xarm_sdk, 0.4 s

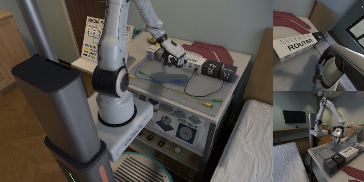R 573 -4 85, -5 6 -100, 37 -93 -8, 10, tips 24 44 154, 25 90 157, 9 61 105, -14 57 94, -30 56 85. Base. Camera -373 -469 797, 59 48 -65, 58 -81 -8
arm.set_servo_cartesian([572.5, -4.3, 85.1, -175.6, 1.4, 21.7])
arm.set_gripper_position(63)
arm.move_thumb(24.1, 44.0, 154.4)
arm.move_index(24.7, 89.7, 156.5)
arm.move_middle(9.2, 61.3, 104.7)
arm.move_ring(-14.2, 57.1, 93.6)
arm.move_little(-30.4, 55.8, 84.8)
base.move(0.0, 0.0, 0.0)

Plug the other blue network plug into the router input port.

arm.set_servo_cartesian([564.5, -22.5, 80.2, -176.1, 1.6, 4.8])
arm.set_gripper_position(64)
arm.move_thumb(24.3, 43.7, 154.8)
arm.move_index(24.4, 89.2, 156.3)
arm.move_middle(9.2, 61.5, 105.0)
arm.move_ring(-14.2, 57.1, 93.5)
arm.move_little(-30.1, 55.8, 84.9)
base.move(0.0, -0.1, 0.0)
